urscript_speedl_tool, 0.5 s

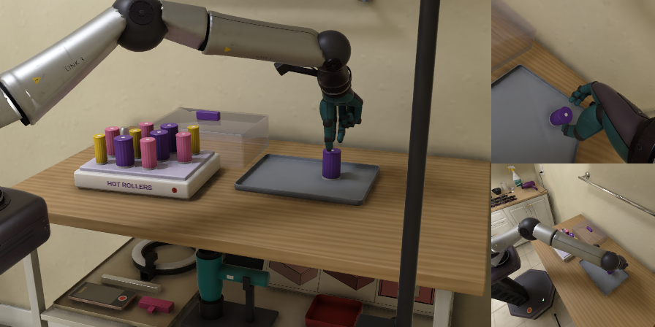R 178 400 1250, 0 100 0, 36 0 93, 47, tips 15 16 124, 24 78 126, 7 78 125, -10 40 66, -21 39 60. Base. Camera 488, -1 34 94, 100 2 0

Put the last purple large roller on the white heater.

speedl(in_tool([-0.001, -0.002, 0.056, 0.00, 0.00, 0.00]), a=5)
rq_move(129)
set_thumb([0.000, 0.000, 0.000])
set_index([0.000, 0.000, 0.000])
set_middle([0.000, 0.000, 0.000])
set_ring([0.000, 0.000, 0.000])
set_little([0.000, 0.000, 0.000])
set_base([0.000, 0.000, 0.000])
